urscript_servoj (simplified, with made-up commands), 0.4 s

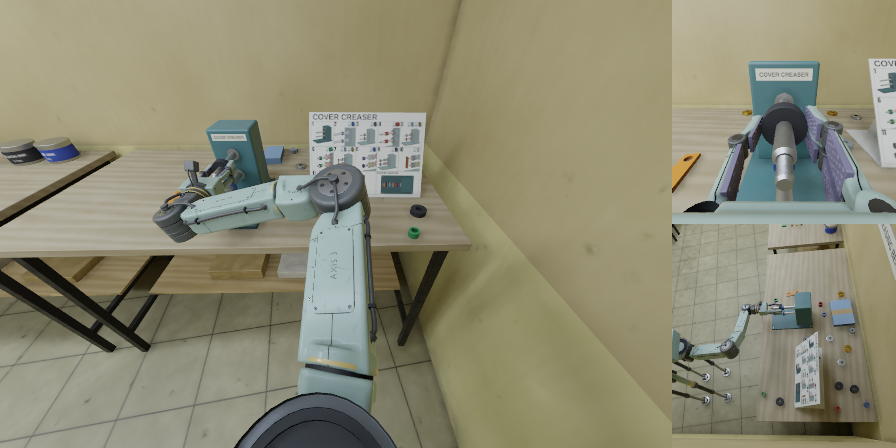R joints 21 107 -103 102 14 -88 -74, 914 196 170, 98 -18 0, -18 -98 0, 52. Torso joints 588. Base. Head -12 40. Camera 239 -17 477, 75 -15 -64, -20 -98 0
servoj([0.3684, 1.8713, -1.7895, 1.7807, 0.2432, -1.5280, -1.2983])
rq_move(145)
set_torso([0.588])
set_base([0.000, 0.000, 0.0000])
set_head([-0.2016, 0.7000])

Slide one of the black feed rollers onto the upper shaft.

servoj([0.3670, 1.8667, -1.7920, 1.7526, 0.2389, -1.5031, -1.3031])
rq_move(167)
set_base([0.000, 0.000, 0.0001])
